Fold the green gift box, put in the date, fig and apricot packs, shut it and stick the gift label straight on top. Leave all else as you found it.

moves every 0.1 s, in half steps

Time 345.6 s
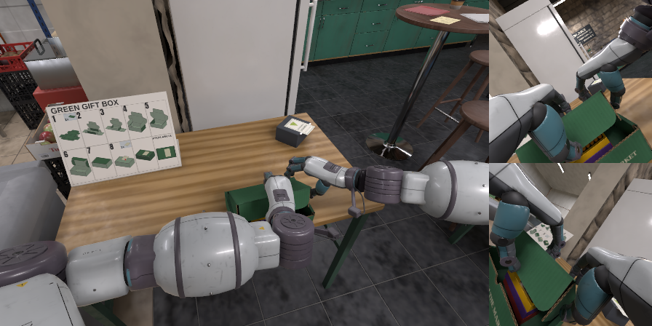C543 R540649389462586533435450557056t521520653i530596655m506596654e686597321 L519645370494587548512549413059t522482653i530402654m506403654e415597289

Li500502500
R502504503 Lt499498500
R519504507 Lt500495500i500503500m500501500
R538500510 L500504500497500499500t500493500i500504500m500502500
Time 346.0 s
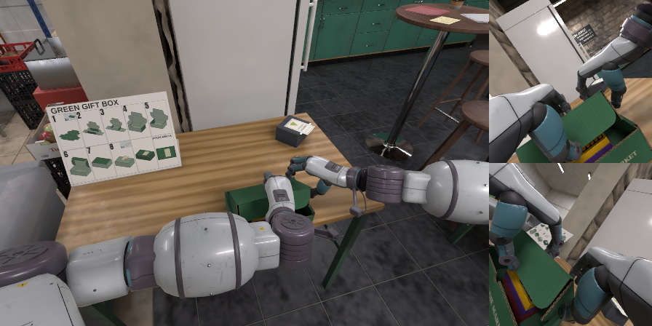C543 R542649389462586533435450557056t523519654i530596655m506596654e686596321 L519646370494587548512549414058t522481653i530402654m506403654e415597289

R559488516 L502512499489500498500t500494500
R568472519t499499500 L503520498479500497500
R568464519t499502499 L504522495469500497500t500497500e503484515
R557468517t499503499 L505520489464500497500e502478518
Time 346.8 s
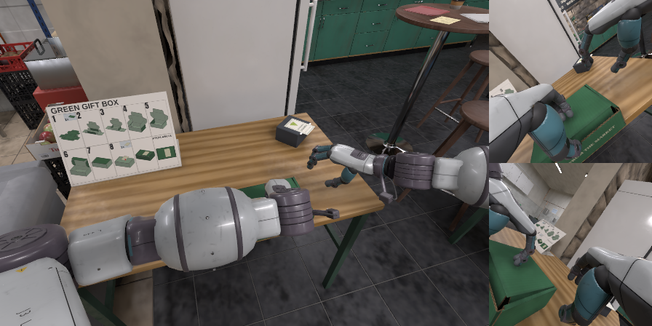C543 R558642394462586533435449557057t522519653i530596655m506596654e697583315 L521653364498599512513512402054t522477653i530404654m506402655e416592293

L504520495479500497500e504496507
L502522496486500497500m500502500e505502504
L502514499t500501500
hold
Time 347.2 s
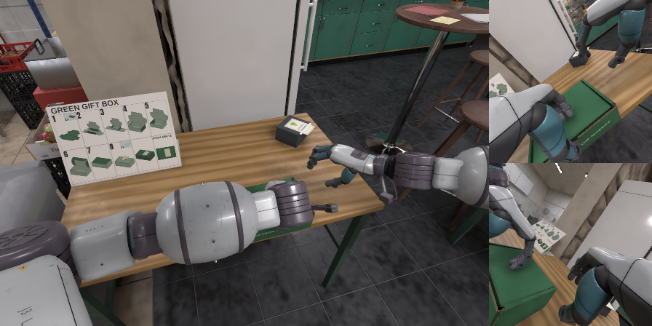C543 R558642393462586534435449557057t522519653i530596655m506596654e697583315 L521655364499600505514505401057t521481653i530404654m505402654e416592295

hold
R501500502 Li500499501
Lm501502501
R501498502 Lm501503501
R501498502
R501498502
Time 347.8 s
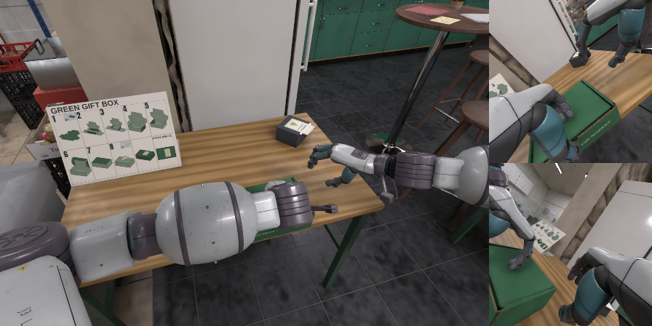C543 R558641394462586534435449557057t522519653i530596655m506596654e698582315 L521655364499600505514505401057t521481653i530404655m506403655e416592294

R500500500
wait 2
L497510514i500498500m501503500
L495510528
L491508537
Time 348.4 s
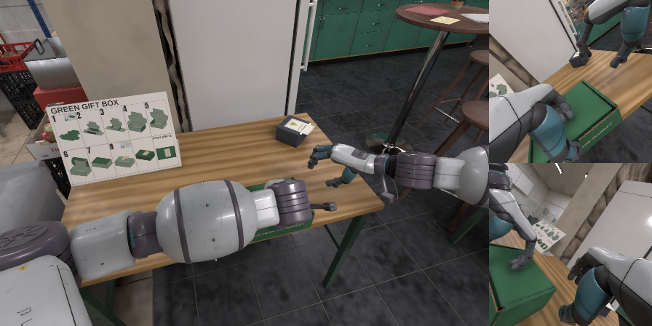C543 R558641393462586534435449557057t522519653i530596655m506596654e698582314 L521655366499600505513505401053t521481653i530407654m506407654e417592295

L489508541i500494501m500498500
L488508542i500493501e502488511
L488508539i500492501m499496501
L487508538i500491501
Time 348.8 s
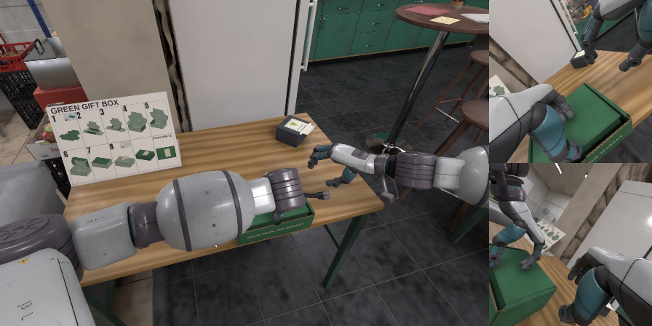C543 R558641393462586534436449557057t522519653i530596655m506596654e698582314 L519655373500600504513504401055t521482653i530407654m506405654e417590297

L487508535i500491501m499497501
L490508524
L493506512i500493500m500497500
L496490505
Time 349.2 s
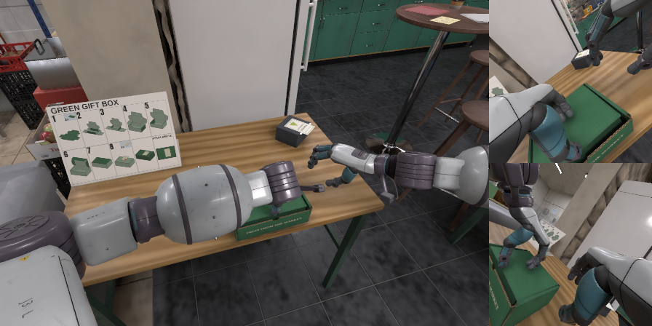C543 R558641393462586534435449557057t522519653i530596655m506596654e698582314 L518655377500600504513504401058t521481653i530402655m506404654e417589297

L497470502
L491450497i500501500e487468502
L481446486i500505500m500501500
L473452482i500505500
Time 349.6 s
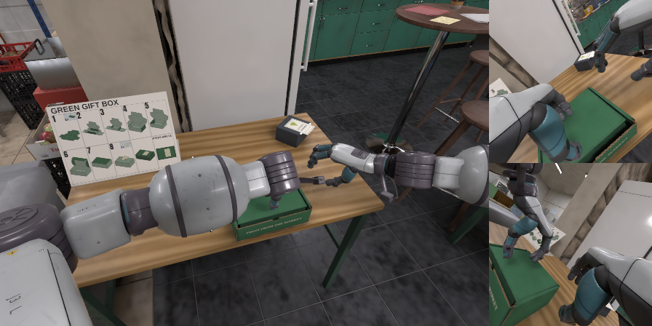C543 R558641394462586534436449557057t522519653i530596655m506596654e698582315 L516647377500600504514504401060t521481653i530400655m506402654e415584297

L475462481
L483478490
Li500501500
hold
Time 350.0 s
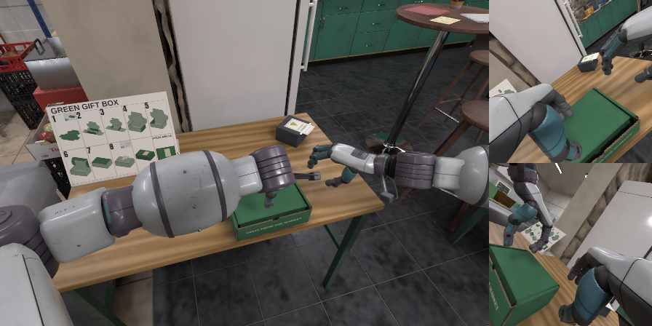C543 R558641394462586534435449557057t522519653i530596655m506596654e698582314 L512641374500600504513504401058t521481653i530403655m506403654e411582294

hold
hold
hold
L499500498
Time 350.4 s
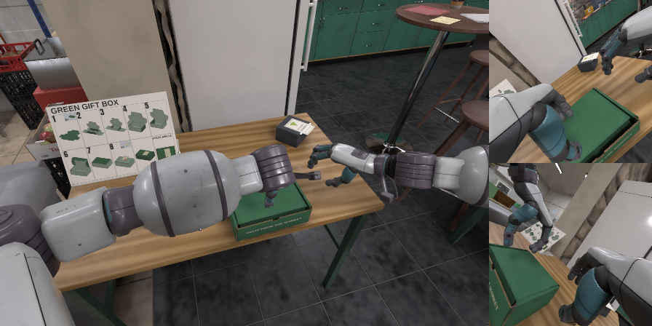C543 R558641394462586534435449557057t522519653i530596655m506596654e698582314 L512641374500600504513504401057t521481653i530403655m506403654e411582295

L499498498
L499498498
hold
hold
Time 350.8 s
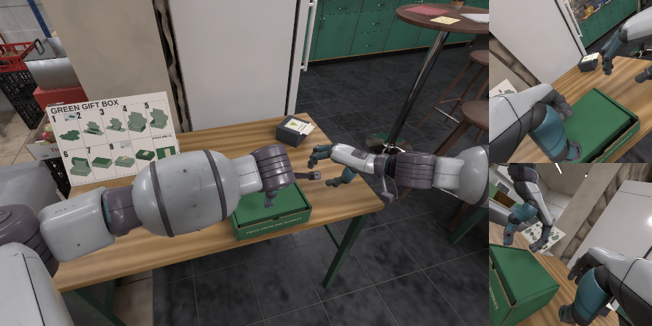C543 R558641394462586534435449557057t522519653i530596655m506596654e698582314 L512641374500600504513504401057t521481653i530403655m506403654e411582294

R506506527501498502500t500501500i500498500m500498500 L472498487504502499500
R515512558504498502500t500505500i500494500m500495500 L443494476508504502500e452484443
R523514581506496506500t500508500i500491500m500492500 L416492465513504501500e432478413
R526514591506496508500t499511500i500494500m500490500 L404490461516504502500e428476397
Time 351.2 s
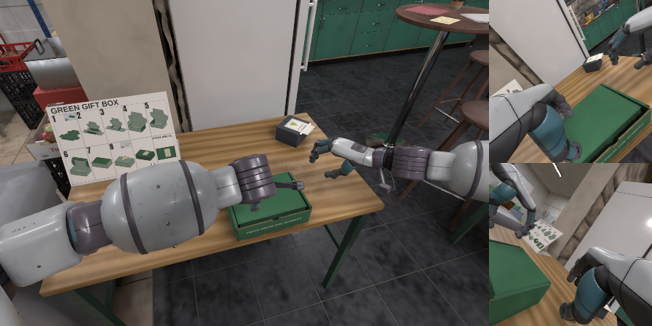C543 R561643406459584535436446554044t522525653i530589655m506590654e696583316 L500640369499599510511510401057t521481653i530403655m506403654e403579284

R527518597506496508500t499509500i500494500m500495500 L398492460516504502500e428476382
R527518600506498508500t500503500i500495500m500496500 L400490459516504502500e435472375
R531518600507498507500t500502500 L402492458516506502500e441470371
R530518598507498507500t501505499i500496499m500497499 L400492456517506500500e448466366
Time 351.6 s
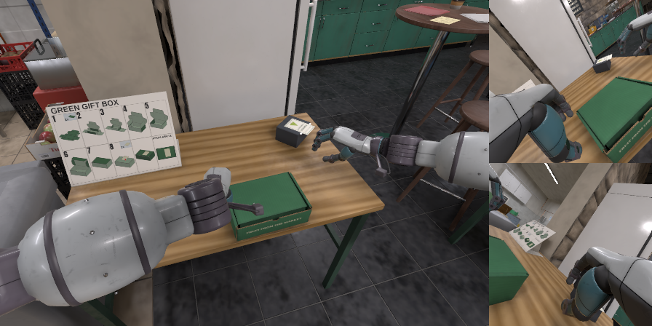C543 R567647426453580537438440550032t521531653i530584655m506584654e691585322 L479637361498597522507522403057t521481653i530403655m506403654e390574259

R529520596507498507500t501500500i500499500m500499500 L398492460516504499500e458464367
R525514601507498507500t500502500i500498500m500499500 L400488463514504500500e466460371
R527516600507498507500t500499500i500501500m500500501 L413488467513504501500e477462388
R527522597504498507500 L430494472510504500500e486470411
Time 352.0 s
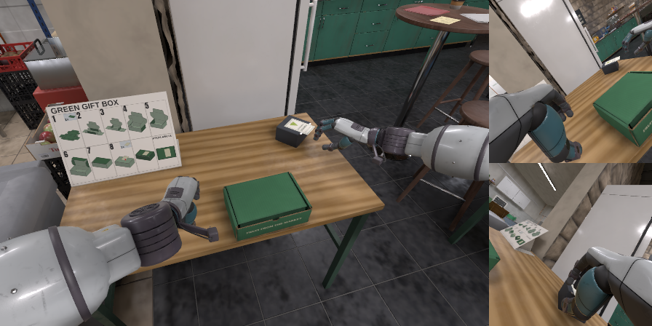C543 R572650447448576539440435546030t522533653i530582654m506583655e683588330 L460635354498595532504532405057t521481653i530403655m506403654e383566234

R528518599506498508500 L461494485507502500500
R528520599507498507500 L485500496
R525516587506498506500
R519512571505498504500
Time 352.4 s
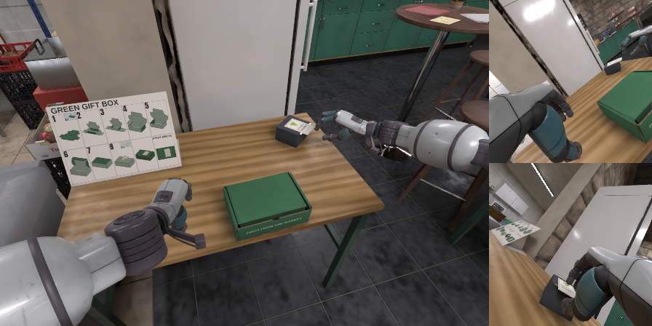C543 R577653466443572541442430542030t522532653i530583654m506583655e670592339 L457635353498594534503534406057t521481653i530403655m506403654e382564227

R511506541
hold
hold
hold
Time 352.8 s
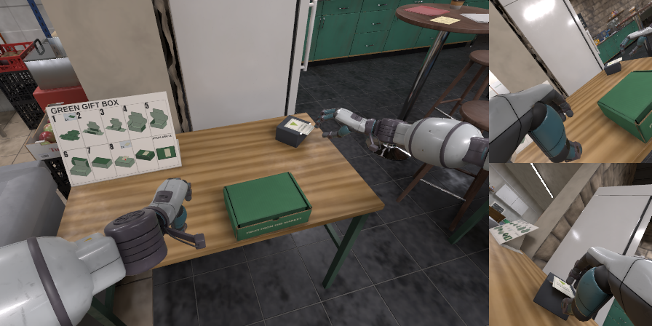C543 R578654469443571541442429541030t522532653i530583654m506583655e665593343 L457635353499594534504534406057t521481653i530403655m506403654e382564227

hold
hold
L501500502
R498500501 L501500502
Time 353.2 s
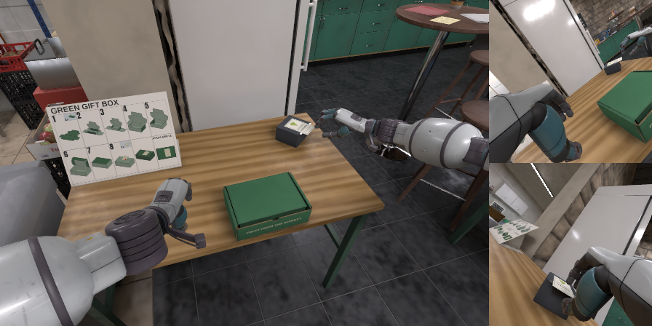C543 R578654469443571541442430541030t522532653i530583654m506583655e665593342 L457635353499594534504534406057t521481653i530403655m506403654e382564227

L501500502
hold
hold
R485514510500502500500
R469524521
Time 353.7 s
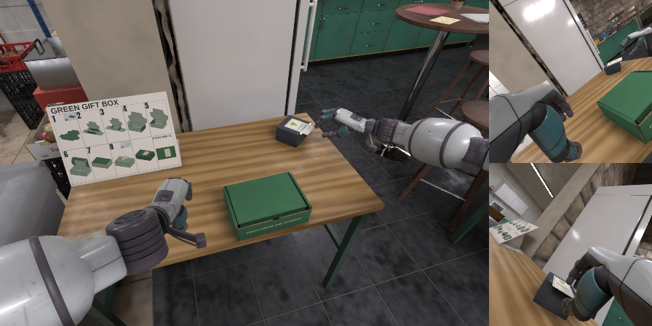C543 R577654470443571542443430542030t522532653i530583654m506583655e664594343 L457635353498594534503534406057t521481653i530403655m506403654e382564227

R457526526
R461516529
R467510527
R474504522
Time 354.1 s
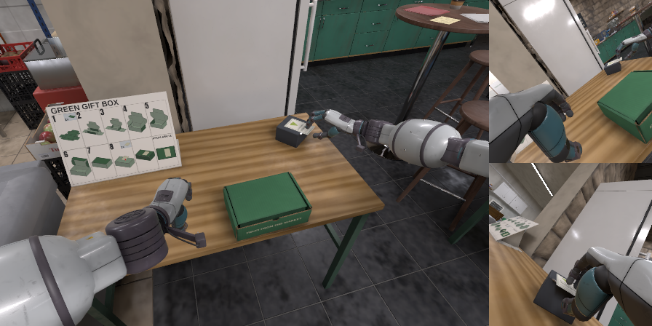C543 R569659476443571542443430542030t522532653i530583654m506583655e653597348 L457635353498594534504534406057t521481653i530403655m506403654e382564227

R485500513
R493502504
R500502500
hold
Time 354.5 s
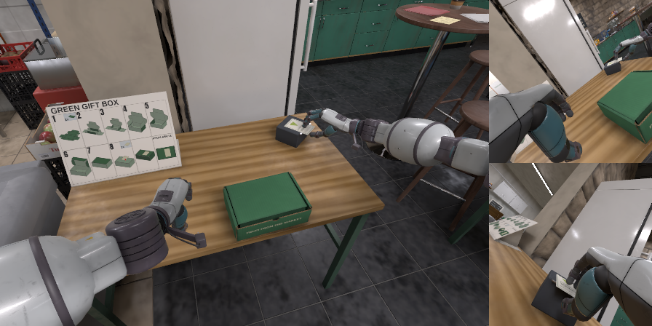C543 R567659477443571542443430542030t522532653i530583654m506583655e650597349 L457635353499594534504534406057t521481653i530403655m506403654e382564227

Ri500499500m500497499
Rt500504500i500496500m500494499
hold
R503500501i500496500m500496500
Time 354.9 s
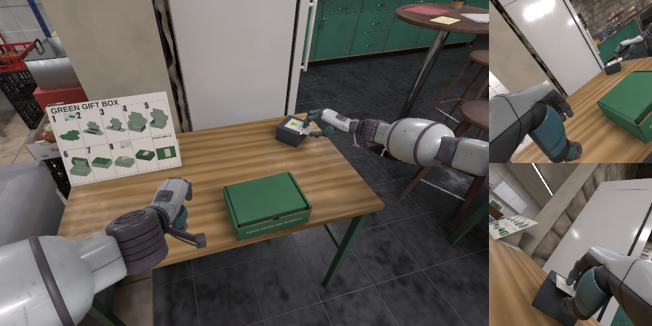C543 R567659477443571542443430542024t522535653i530580654m506578654e650597349 L457635353499594534504534406057t521481653i530403655m506403654e382564227

Rt499503500i500496500m500496500
Ri500496500m500496500
Rt500503500i500496500m500496500
Rt500503500i500496500m500496500
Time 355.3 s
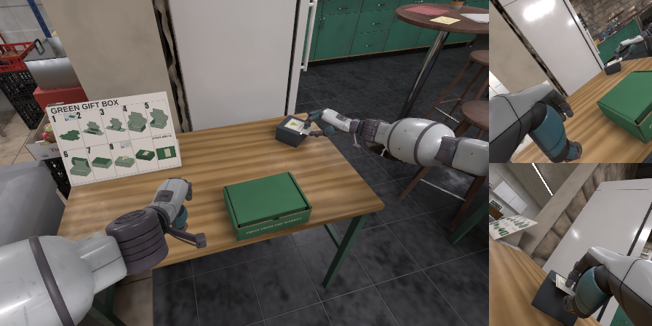C543 R568659477443571542443430542016t521538653i530575654m506574654e651597349 L457635353499594534504534406057t521481653i530403655m506403654e382564227

Rt500503500i500496500m500496500
Rt500503500i500496500m500501500
Rt500504500i500495500m500501500
Rt500498500i500495500
